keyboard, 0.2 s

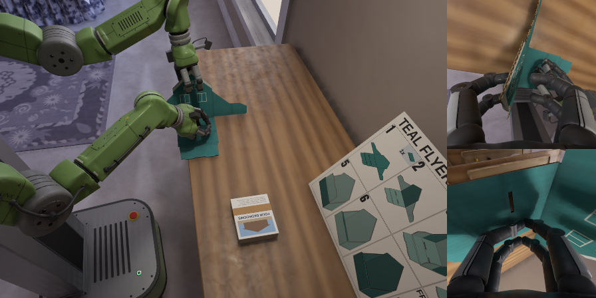R -59 645 617, 44 75 49, -17 -47 87, 0, tips 17 0 143, 18 9 148, -18 6 147, -18 -5 147. L -96 553 696, 13 98 -16, 38 -20 -91, 26, tips 18 20 131, 18 -22 131, -18 -31 130, -18 21 131. Base. Camera 1406, 1 78 63, 100 -1 0

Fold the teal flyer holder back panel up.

L> d2 r6 s6 k1 e6 j2 x9 thumb 0 -2 0 index 0 -3 0 middle 0 0 1 ring 0 -1 0
